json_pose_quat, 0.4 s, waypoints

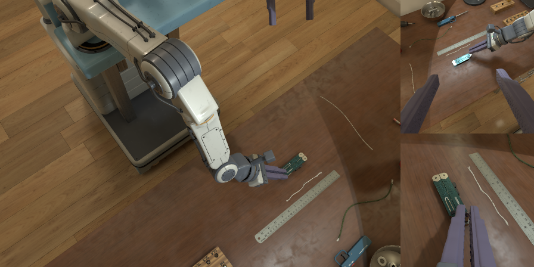R 851 37 44, 39 68 -62, 87 -50 0, 6. L 614 179 382, 65 -33 -68, -42 -90 4, 80. Camera 917 -322 944, -32 25 -91, 61 79 0
{"right": {"position": [0.851, 0.037, 0.044], "rotation": [0.217, -0.779, -0.450, -0.378], "gripper": 0.006}, "left": {"position": [0.614, 0.179, 0.382], "rotation": [0.102, 0.897, -0.193, 0.384], "gripper": 0.080}}

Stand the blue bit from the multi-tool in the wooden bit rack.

{"right": {"position": [0.853, 0.025, 0.054], "rotation": [0.209, -0.789, -0.433, -0.383], "gripper": 0.000}}
